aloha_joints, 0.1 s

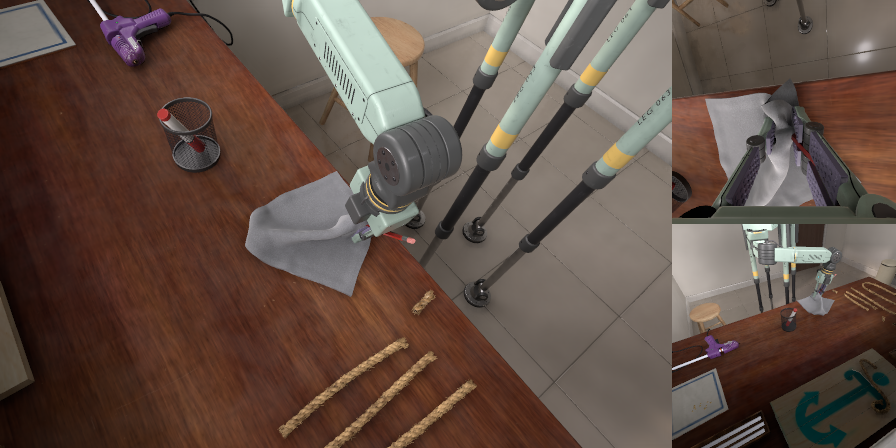R joints -26 101 -97 102 -77 96 -90, 369 435 777, 11 -25 -96, -58 77 -27, 20. Torso joints 584. Camera 409 791 1312, 0 -54 -84, -98 -16 10
[-0.462, 1.758, -1.695, 1.775, -1.350, 1.683, -1.571, 0.17, 0.584]

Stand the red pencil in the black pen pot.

[-0.456, 1.764, -1.709, 1.785, -1.366, 1.692, -1.575, 0.26, 0.583]
